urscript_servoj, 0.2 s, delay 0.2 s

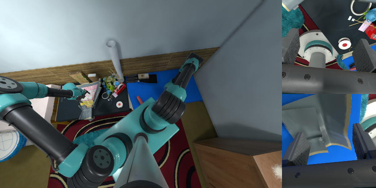R joints 73 80 90 100 -19 -53, 129 -520 49, -27 14 -95, -83 47 31, 76. L joints 8 64 112 -88 20 100, 593 216 299, 1 0 -100, 35 -94 1, 94. Camera 14 -34 1165, 29 -22 -93, -61 -79 0
servoj([1.2706, 1.3922, 1.5751, 1.7469, -0.3320, -0.9169]) # right
rq_move(50) # right
servoj([0.1314, 1.1236, 1.9475, -1.5294, 0.3435, 1.7380]) # left
rq_move(0) # left

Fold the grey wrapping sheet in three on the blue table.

servoj([1.2797, 1.4302, 1.4924, 2.0119, -0.4331, -1.1849]) # right
rq_move(16) # right
